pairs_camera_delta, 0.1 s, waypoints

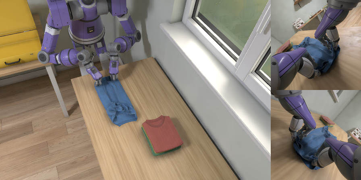R -258 -51 1575, -2 64 77, 71 55 -44, 1, tips 15 37 126, 19 52 126, 4 53 125, -12 47 122. L -162 -85 1607, -4 64 77, -3 -77 64, 1, tips 16 -35 125, 22 -50 126, 4 -52 125, -12 -47 122. Base. Camera 2013, 3 -63 -77

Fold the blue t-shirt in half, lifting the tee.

R: position x=-2 y=-3 z=-3 rotation rx=+0.2 ry=-0.5 rz=-0.2 grip=-1 thumb thumb_x=+3 thumb_y=+26 thumb_z=-11 index index_x=+0 index_y=-15 index_z=-6 middle middle_x=+0 middle_y=-7 middle_z=-3 ring ring_x=+0 ring_y=+0 ring_z=+0 | L: position x=+0 y=-1 z=-2 rotation rx=+0.4 ry=+0.2 rz=+0.2 grip=-1 thumb thumb_x=+1 thumb_y=-25 thumb_z=-9 index index_x=-2 index_y=+15 index_z=-5 middle middle_x=+1 middle_y=+5 middle_z=-2 ring ring_x=+0 ring_y=-1 ring_z=+0 | base forward=+0 left=+0 turn_left=+0.0
